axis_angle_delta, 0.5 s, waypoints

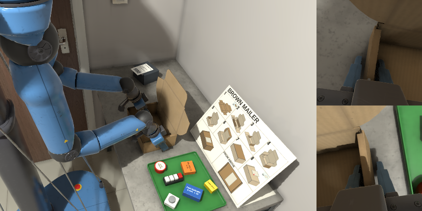R 496 -98 824, 48 3 -87, 3 -100 -1, 30. L 492 129 824, 49 1 -87, 2 -100 0, 30. Base. Camera 135 -760 1726, 32 68 -66, 93 -35 9

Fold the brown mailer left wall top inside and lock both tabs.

right position: -1.6 -0.6 6.4; rotation: -0.11 0.99 0.05 10.3; gripper: 6.7
left position: -0.4 0.2 1.9; rotation: 0.09 0.98 0.15 3.0
base: 0.0 0.0 0.0
